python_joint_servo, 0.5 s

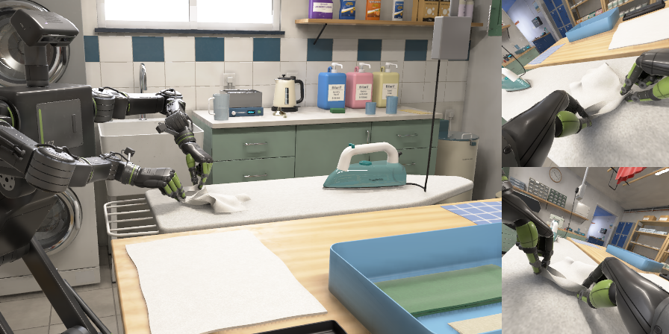R joints 77 11 -107 118 -4 -80 120, 424 130 21, 40 47 -79, 85 13 51, 0, tips 17 39 126, 16 54 126, 7 45 63, -10 43 56, -22 42 51. L joints 74 82 -86 135 50 -50 68, 408 242 25, 5 -25 -97, -100 4 -7, 0, tips 16 -49 124, 15 -63 125, 7 -46 63, -10 -43 56, -22 -42 51. Torso joints 378. Camera 1248 -1046 462, -44 87 -24, 89 45 1
right.servo_j([1.340, 0.199, -1.871, 2.064, -0.068, -1.388, 2.086])
right.gripper.move(0.000)
right.move_thumb(0.017, 0.039, 0.126)
right.move_index(0.016, 0.054, 0.126)
right.move_middle(0.007, 0.045, 0.063)
right.move_ring(-0.010, 0.043, 0.056)
right.move_little(-0.022, 0.042, 0.051)
left.servo_j([1.297, 1.423, -1.493, 2.353, 0.880, -0.881, 1.188])
left.gripper.move(0.000)
left.move_thumb(0.016, -0.049, 0.124)
left.move_index(0.015, -0.063, 0.125)
left.move_middle(0.007, -0.046, 0.063)
left.move_ring(-0.010, -0.043, 0.056)
left.move_little(-0.022, -0.042, 0.051)
torso.move(0.378)

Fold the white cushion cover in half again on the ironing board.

right.servo_j([1.312, 0.166, -1.882, 2.152, -0.063, -1.512, 2.084])
right.move_thumb(0.017, 0.059, 0.118)
right.move_index(0.020, 0.034, 0.118)
right.move_ring(-0.010, 0.042, 0.056)
right.move_little(-0.021, 0.041, 0.051)
left.servo_j([1.302, 1.499, -1.489, 2.375, 1.122, -0.836, 0.971])
left.move_thumb(0.017, -0.064, 0.118)
left.move_index(0.017, -0.049, 0.120)
left.move_middle(0.007, -0.045, 0.063)
left.move_ring(-0.011, -0.042, 0.056)
left.move_little(-0.021, -0.041, 0.052)
